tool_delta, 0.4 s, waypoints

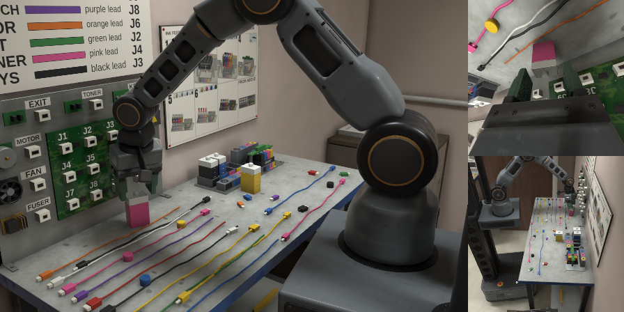R -212 362 870, -12 97 19, -85 0 -52, 56. Base. Camera 1301, 0 32 95, 100 0 0

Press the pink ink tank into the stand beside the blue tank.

R504501526500500500500 B500500500
